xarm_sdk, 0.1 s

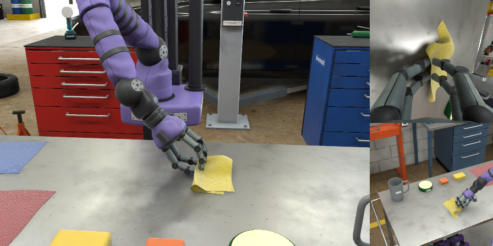R 524 193 874, 8 68 -73, 8 72 68, 0, tips 18 -8 147, 18 9 147, -18 7 147, -18 -9 147. Camera 1343 225 1305, -93 -8 -36, -8 100 0
arm.set_servo_cartesian([524.5, 193.3, 873.6, 136.8, 0.0, 173.7])
arm.set_gripper_position(1)
arm.move_thumb(18.5, -7.6, 146.8)
arm.move_index(18.4, 8.5, 146.8)
arm.move_middle(-18.4, 6.9, 147.0)
arm.move_ring(-18.4, -9.3, 146.8)

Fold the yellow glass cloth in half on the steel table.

arm.set_servo_cartesian([525.5, 192.8, 872.4, 137.0, 0.0, 173.7])
arm.set_gripper_position(0)
arm.move_thumb(18.4, -4.1, 144.7)
arm.move_index(18.4, 3.0, 144.7)
arm.move_middle(-18.4, 1.6, 144.5)
arm.move_ring(-18.4, -4.3, 144.3)
